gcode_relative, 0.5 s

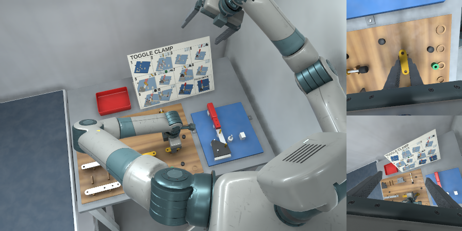R 683 221 557, 23 43 -87, -2 -89 -45, 128. L 456 299 29, 0 0 -100, -93 -37 0, 22. Camera -100 211 1292, 50 8 -86, 13 -99 -1

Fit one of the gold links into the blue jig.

T2 G91 G1 X8.9 Y-21.9 Z55.1 A0.0 B0.0 C-4.1 S0.0
